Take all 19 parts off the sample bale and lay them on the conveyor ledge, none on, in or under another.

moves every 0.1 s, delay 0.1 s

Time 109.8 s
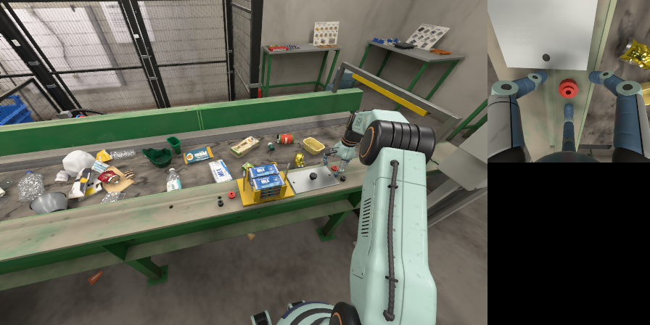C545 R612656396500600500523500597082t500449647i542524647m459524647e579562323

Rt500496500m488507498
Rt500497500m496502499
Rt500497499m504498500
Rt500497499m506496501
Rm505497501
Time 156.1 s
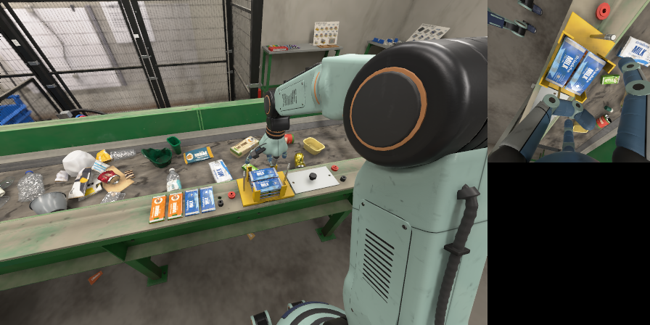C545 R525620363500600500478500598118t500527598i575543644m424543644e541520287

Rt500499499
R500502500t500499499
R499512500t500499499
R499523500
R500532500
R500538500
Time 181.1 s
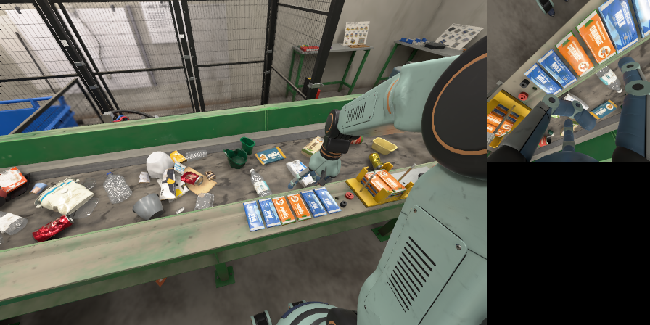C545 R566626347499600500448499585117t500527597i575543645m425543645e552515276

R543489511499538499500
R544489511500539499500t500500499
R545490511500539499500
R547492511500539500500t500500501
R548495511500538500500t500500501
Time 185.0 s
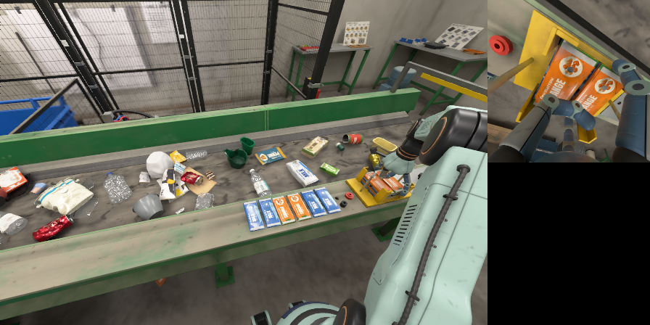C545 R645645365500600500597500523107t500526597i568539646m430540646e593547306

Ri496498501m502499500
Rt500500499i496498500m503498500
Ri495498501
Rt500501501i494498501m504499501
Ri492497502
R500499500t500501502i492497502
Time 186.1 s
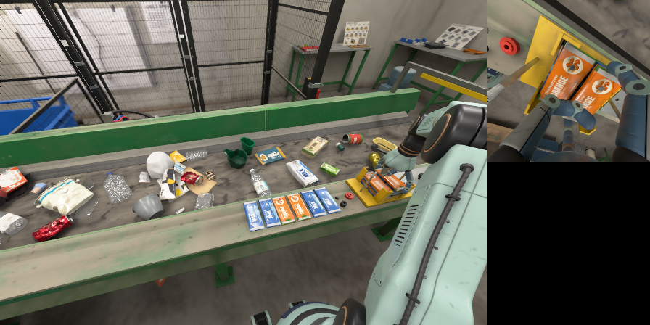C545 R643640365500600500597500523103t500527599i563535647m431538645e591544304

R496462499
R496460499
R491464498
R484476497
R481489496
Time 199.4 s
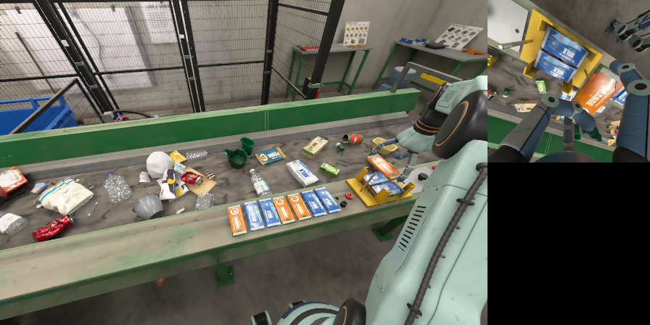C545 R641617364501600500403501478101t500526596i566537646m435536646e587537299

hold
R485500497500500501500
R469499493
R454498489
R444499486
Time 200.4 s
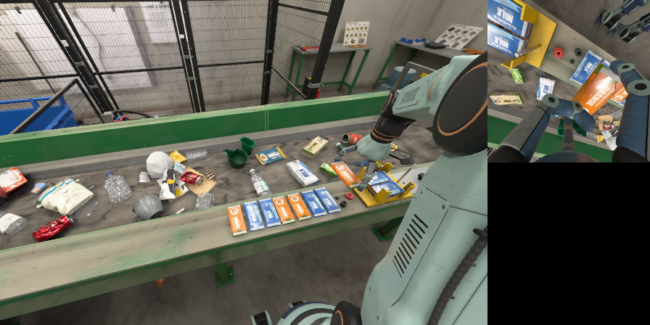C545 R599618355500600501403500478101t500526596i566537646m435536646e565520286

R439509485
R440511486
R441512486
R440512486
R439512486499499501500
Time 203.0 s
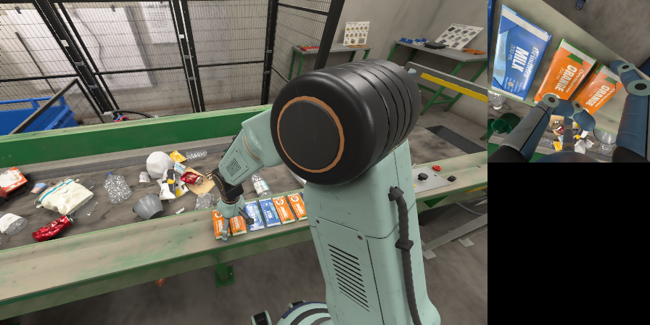C545 R489656329499600500403499477102t500526596i566537646m435536646e523525288

hold
Ri503502500m498502501
Rm499502501
Rt500500501i502502500m498502500
Ri502502499m497503499
Ri503502499m496503499
Rt500501501i503502499
Rm497502499
Rt500501502
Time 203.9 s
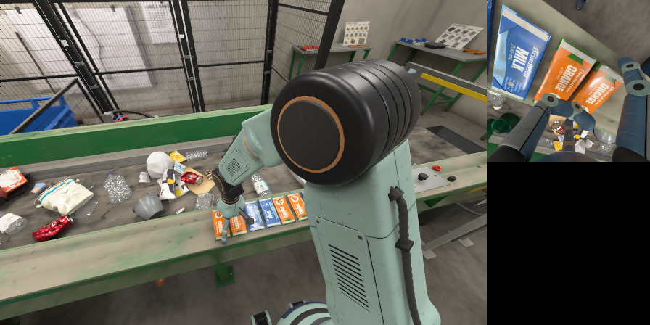C545 R489656329499600500403499477116t500526596i575543644m427542645e523525288

hold
R500499500
R500489500t500499498
R502477501t500499499
R512465503500503500500t500499499
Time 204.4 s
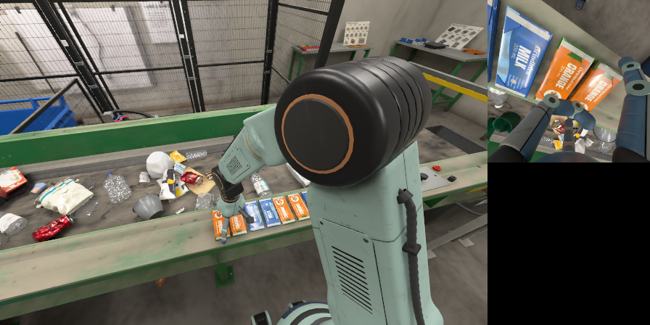C545 R490653329499600500403499477117t500526597i575543644m426543645e524524287

R525460505500506500500t500499499
R542465508500510500500t500500499
R553476511499512499500
R558483513499514499500
R560486513500516499500t500500501
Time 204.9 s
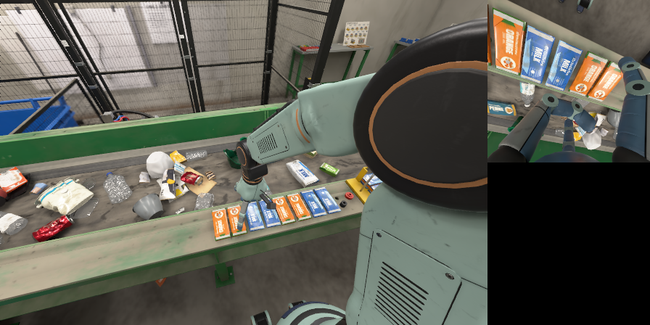C545 R506637332499600500401499490117t500526596i575543644m425543645e537516276

R560488512500517499500t500500501
R560488513500518499500t500501501
R561488514500519499500t500501501
R562488514500520499500t500501502
R561488513499521498500t500500501
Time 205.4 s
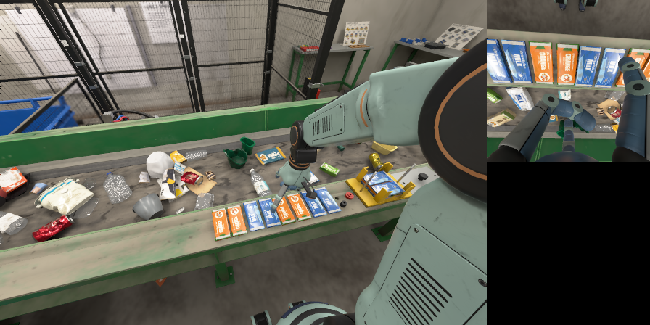C545 R543628340498600500404498526117t500527597i575543644m425543645e546513271

R560488513499521498500t500499499
R561489513500521499500t500499499
R562488513500522499500t500499499
R561489513500521499500t500499498
R560489513500521499500
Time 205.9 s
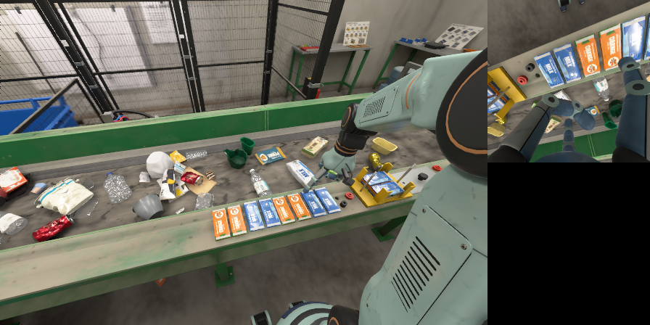C545 R575621346498600500421499562117t500526597i575543644m425543645e553514275

R561491513500521499500t500500499
R562494513499520498500
R563497514499519498500t500501501
R563499514500518499500
R563500514500517499500t500501502
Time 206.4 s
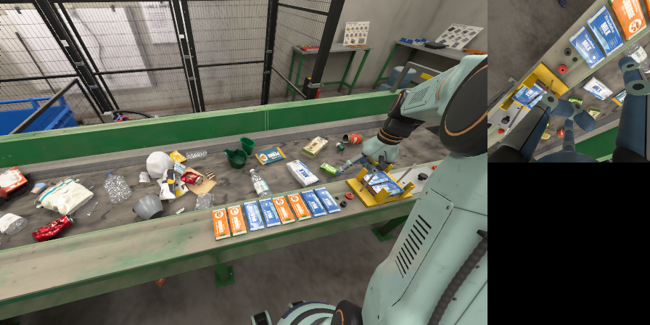C545 R605617352499600499447500585117t500526596i575543644m425543645e565520285

R562501514500516499500
R561502514501514499500t500500502
R559502513501512499500
R551504511500509499500t500499498
R537507508500505499500t500499498
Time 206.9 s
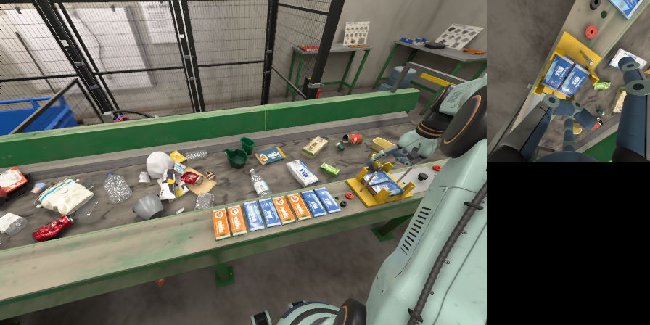C545 R642617360499600500474500597117t500527598i575543644m425543645e585533296

R520507505
R508506502501501499500t500499499
R501504501t500500499
hold
hold
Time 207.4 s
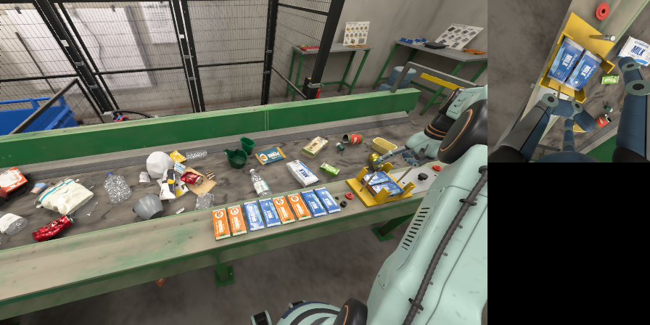C545 R649620362500600500478500597116t500526596i575543644m425543645e592540300

Rt500500501
R500502500t500500501
R500514500t500501502
R500528500
R500539500t500501502
R500543500t500500501
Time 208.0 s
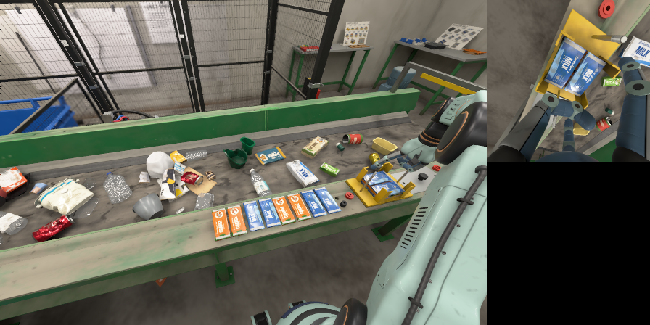C545 R649629362500600500477500597117t500527598i575543644m425543645e593542301

R500541500t500499498
R500535500t500499499
R500525500t500499498
R500514499
R500506499
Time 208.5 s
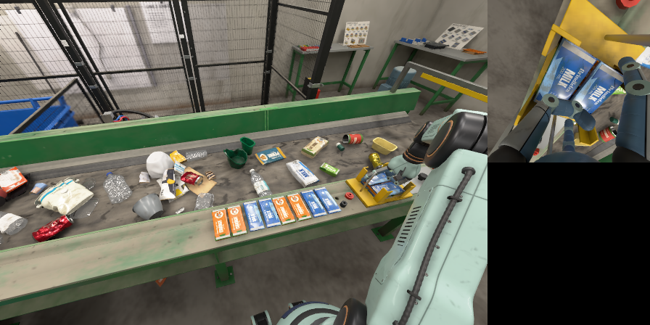C545 R649647362500600500477500597117t500526596i575543644m425543645e596548305

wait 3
Rt500501501
Ri497498501m502499501
Rt500501502
Rt500501502i497498501m502499500
Rt500500501i497498501
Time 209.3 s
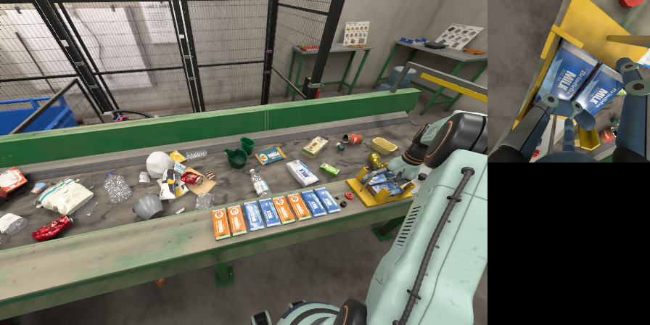C545 R649648362500600500477500597114t500527598i573542645m427542645e596548305

Rt500499499i497498501m502499500
Ri497498501m503498501
Rt500499499i497499501m504498501
Rt500499498i497499500m504498501
Rm503498500
Rt500500499i498499500m503498500
Ri497498500m503498500
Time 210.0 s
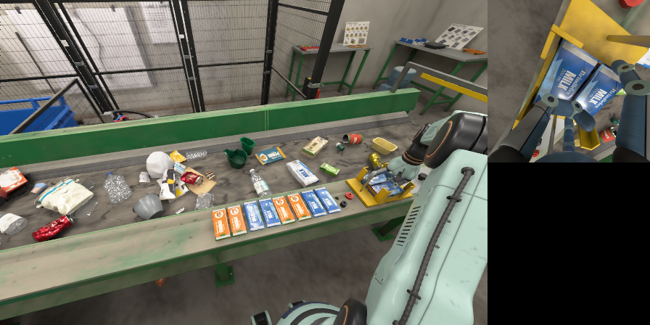C545 R649648362500600500477500597105t500525595i567539646m432539646e596548305

Rt500501501i496498501m505497501
Rm507497502
R500496499t500501502m508498502
R500490498i496499501m506499501
R501483494t500501502
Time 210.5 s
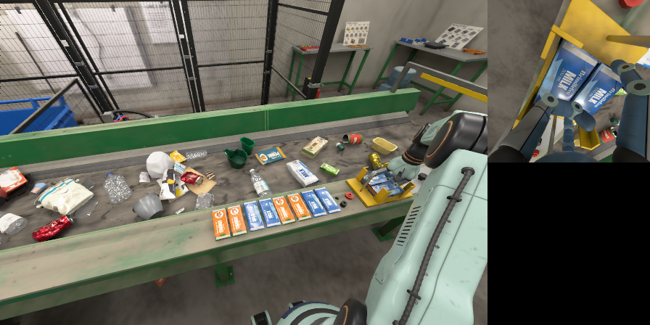C545 R649647362500600500477500597103t500527597i567538646m435536647e596548305

R503478488
R503471488
R501463494
R498456499
R494456499
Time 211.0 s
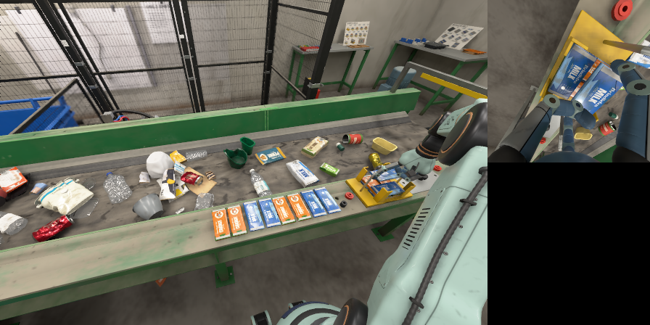C545 R650633358500600501477499597103t500528599i567538646m435536646e593541299

R489465498
R482479496
R483491496
R491497498
hold
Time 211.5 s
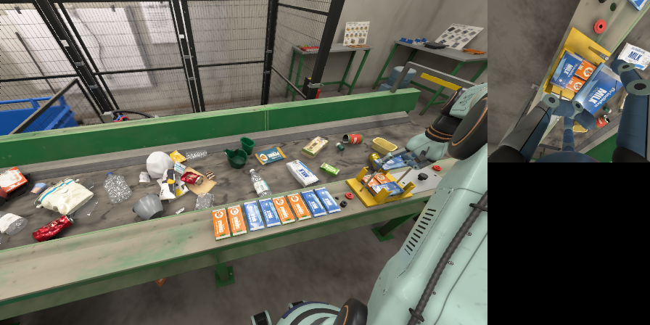C545 R644617356500600500478500597103t500528598i567538646m435536646e587533295

hold
hold
R484500498499497500500
R467500496499495500500
R452499494500492500500
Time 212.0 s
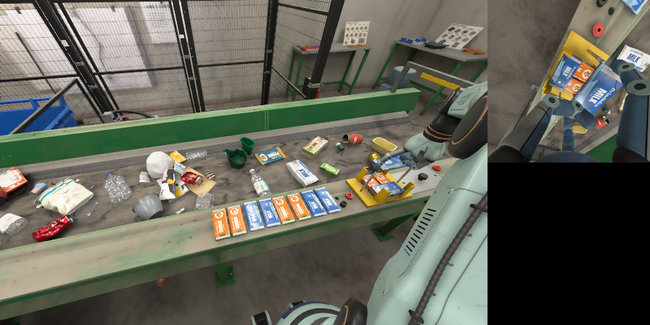C545 R640618356500600500476500597103t500527599i567537646m435536646e584532294

R443499492500489500500
R439499491500487500500
R437500491500485501500
R437502491500484501500
R438505490500482501500
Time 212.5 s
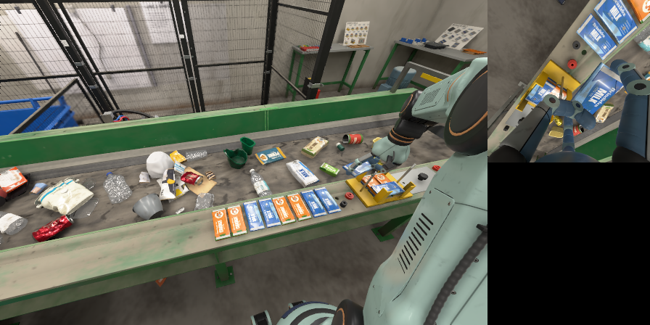C545 R610618351500600500456500590103t500528598i567537646m435536646e567520285

R438507489500481501500
R439508489499481501500
R439509488499481501500
R439510488500480501500
R438511488500479501500
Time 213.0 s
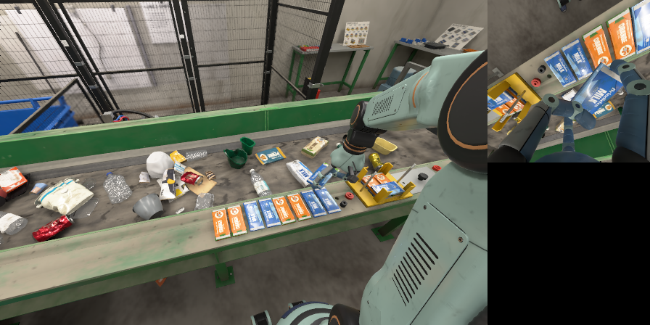C545 R580621346501600500430501571103t500528598i567537646m435536646e554514275

R438511488500479501500
R440510488500480501500
R438511487500479501500
R437511487499479502500
R438511488499480502500
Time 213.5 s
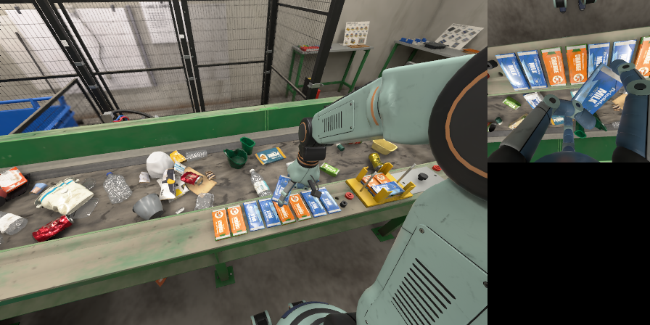C545 R543628339501600500406501535103t500528599i567538646m435536646e547513270

R439511489500481501500
R437511488500482501500
R437510488500483502500
R437511488500483502500
R438512488500485501500
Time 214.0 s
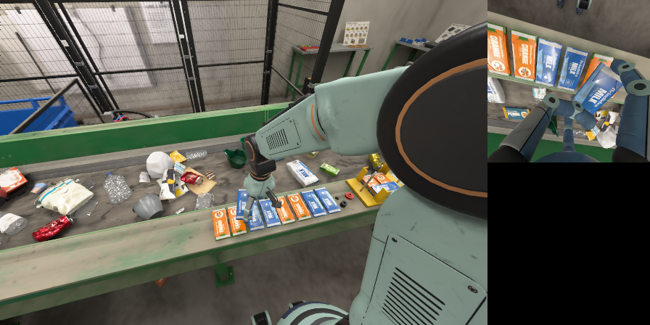C545 R509633332501600500400501500103t500528598i567538646m435536646e538514274

R439515489499487501500
R443524490499489501500
R450532491500492501500
R466536494500496502500
R484535497
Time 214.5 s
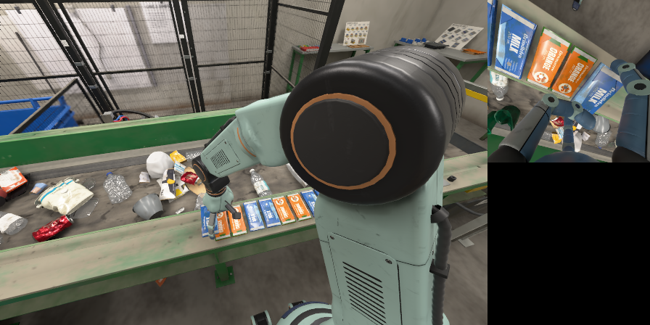C545 R478644326501600500403501477103t500528599i567538646m435536646e522522282

R495526500500500501500
R499516500
R500507500
hold
hold
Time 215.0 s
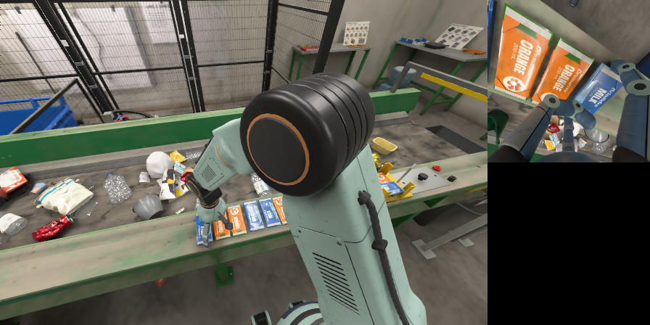C545 R474656325500600499403500476103t500528599i567538646m435536646e515528288

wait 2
Rt500499499i504502499m497501500
Rm498501500
Ri505503499m499501501
Rt500500501m498502500
Rm498502500
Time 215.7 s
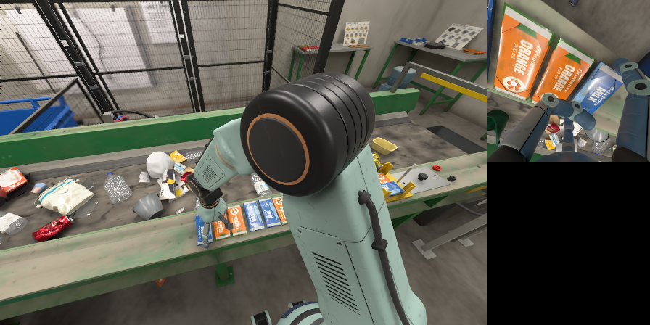C545 R474656325500600500403500476107t500527597i571540645m433537646e515528288

Ri501502500m497502499
Rt500499498m497502499
Rt500499498m497502499
Ri501501500
Rt500499499m498502500
Rt500500499
Rm498502499
R500498500m498501499
R500489500t500500501
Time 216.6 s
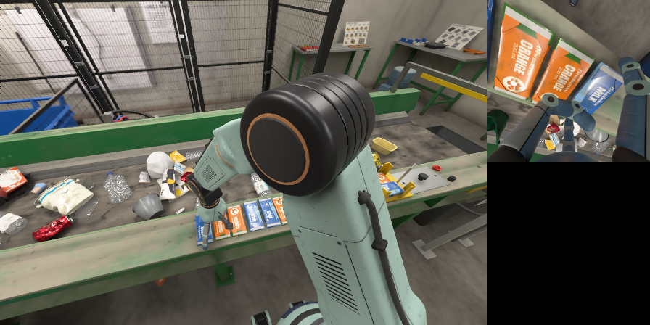C545 R474656325500600500403500476115t500526596i575543644m427542645e515528288

R502477501t500500501
R513466502500502500500t500501501
R526460504500506500500t500501501
R542466506500509500500t500501502
R554478508500511500500t500500501
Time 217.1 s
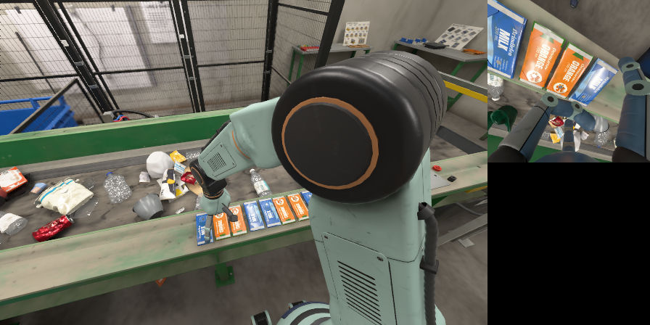C545 R480642326499600500402499480117t500527597i575543644m425543644e524520281

R560485509499512499500t500499499
R561488509499514499500t500499499
R561489509500516499500t500499499
R562489509500516499500t500499498
R564489509500517499500
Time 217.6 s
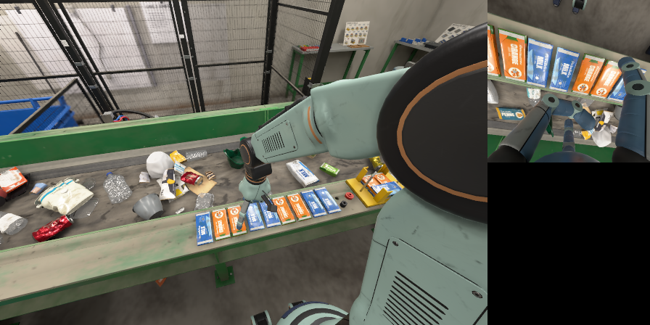C545 R511633330499600500400499505117t500526597i575543644m425543644e540514272

R564489509500518498500t500500499
R563489509500519498500
R562490509500519499500t500501501
R563490510500520499500
R563489510500520498500t500501502
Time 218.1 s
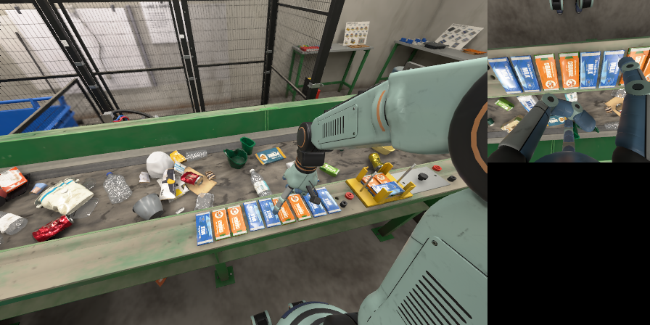C545 R546627335498600500408498538117t500526596i575543644m425543644e548511266

R564489509499520498500
R563490509499520498500t500501502
R563490509500520499500t500500501
R564490509500519499500t500499499
R565492510500519498500t500499499
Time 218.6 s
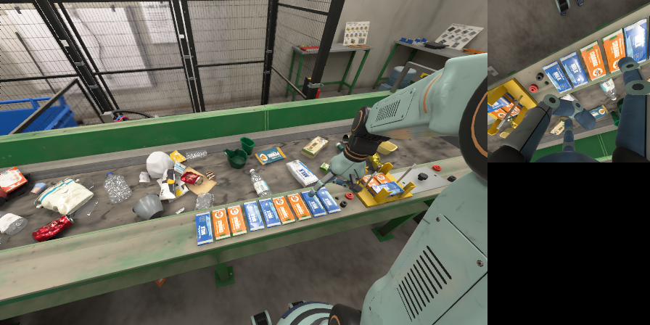C545 R579620339498600500428499569117t500527598i575543644m425543644e554513271

R563495511500518498500t500499499
R564497511500517499500t500499498
R565499511500516499500
R564501511500515499500t500500499
R564501512500515499500
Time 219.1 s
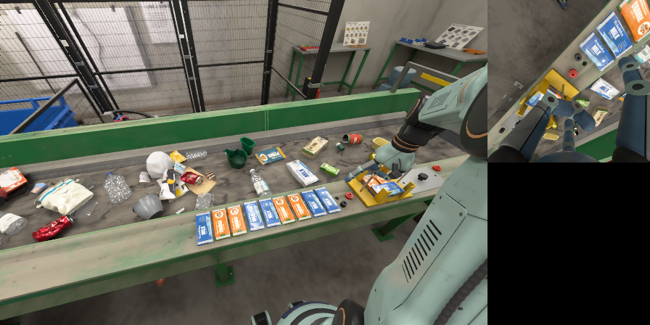C545 R614617345499600500454499589116t500526596i575543644m425543644e568519282

R564502512500513499500t500501501
R562503511500511499500
R551505509500508499500t500501502
R536506506500505499500
R520507504t500500502
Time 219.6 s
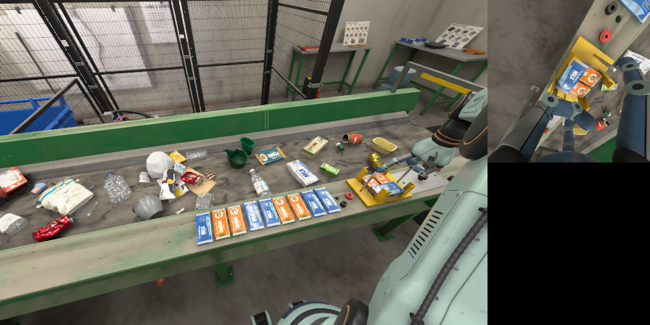C545 R646618350499600500475500597117t500527597i575543644m425543644e587532292

R508507502t500500501
Rt500499498
Rt500499499
Rt500499499
Rt500499498
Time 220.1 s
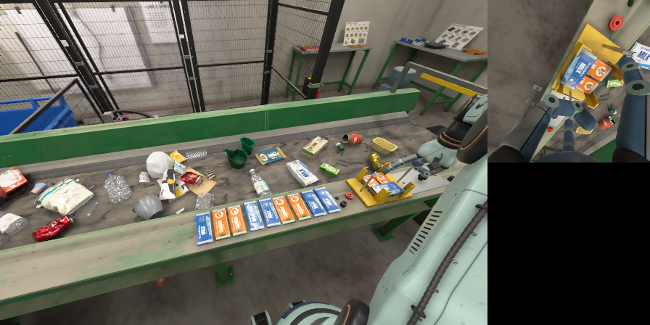C545 R652620351500600500477500597117t500526597i575543644m425543644e592535294

R500502500t500500499
R500514500
R500528500
R500540500
R500544500t500500501
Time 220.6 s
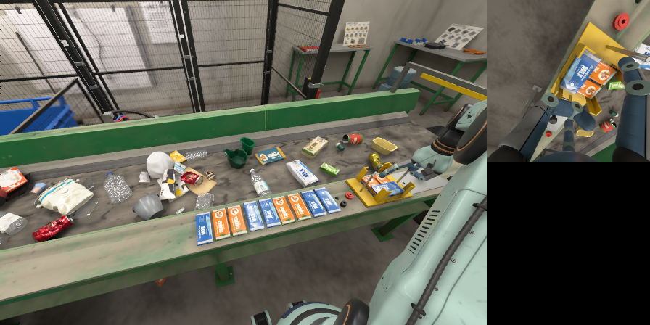C545 R652629351500600500477500597117t500526596i575543644m425543644e592537295

R500541500t500501501
R500536500t500501502
R500525500
R500513499
R500506499t500499498
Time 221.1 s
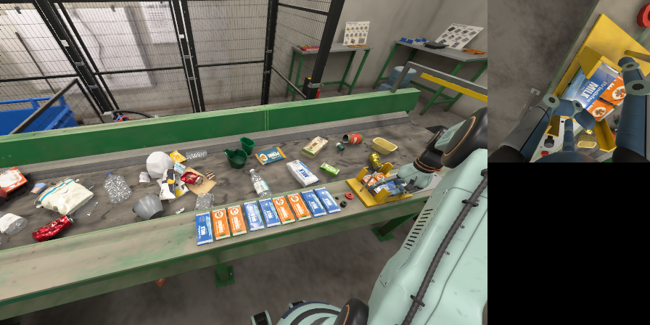C545 R652647351499600500477500597117t500527598i575543644m425543644e596543300

Rt500499499
Rt500499499
Rt500499499
Rt500500499
hold
Ri497498501m504498501
hold
Rt500500501i497498501m504498501
Ri497498501m504498501
Rt500501502m504498501
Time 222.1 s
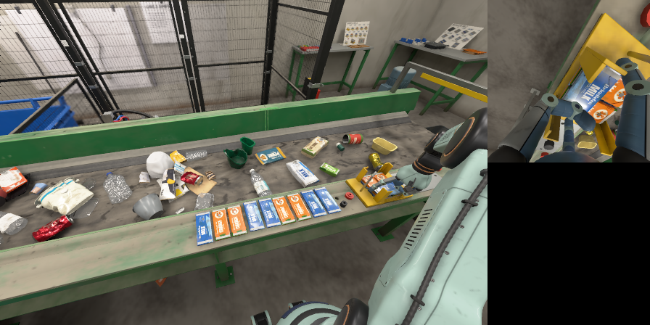C545 R652648351500600500477500597111t500526596i572541646m430541646e597544300

Ri497499501m504498501
Ri497499500m503498500
Rt500499498m503498500
Rt500499499i498499500m503498500
Rt500499499i496498501m505497501
